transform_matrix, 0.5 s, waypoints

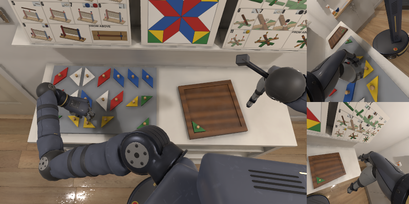R 433 86 465, 0 0 -100, 100 0 0, 96, tips 15 -12 123, 21 106 124, 4 106 125, -13 107 122, -28 104 102. L 64 599 78, 1 0 -100, -50 87 -1, 22, tips 16 -28 124, 23 -65 125, 6 -65 125, -10 -40 66, -22 -39 59. Base. Camera -24 141 1057, 33 25 -91, 65 -76 3
right matrix: 0.000 1.000 0.000 0.433 1.000 0.000 0.000 0.086 0.000 0.000 -1.000 0.465; gripper: 0.096; thumb: 0.015 -0.012 0.123; index: 0.021 0.106 0.124; middle: 0.004 0.106 0.125; ring: -0.013 0.107 0.122; little: -0.028 0.104 0.102
left matrix: -0.866 -0.500 0.009 0.064 -0.500 0.866 -0.004 0.599 -0.005 -0.008 -1.000 0.078; gripper: 0.022; thumb: 0.016 -0.028 0.124; index: 0.023 -0.065 0.125; middle: 0.006 -0.065 0.125; ring: -0.010 -0.040 0.066; little: -0.022 -0.039 0.059
base: 0.000 0.000 0.000

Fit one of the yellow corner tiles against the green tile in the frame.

left matrix: -0.825 -0.566 -0.002 0.030 -0.566 0.825 0.000 0.645 0.002 0.001 -1.000 0.067; index: 0.023 -0.064 0.126; little: -0.021 -0.040 0.059
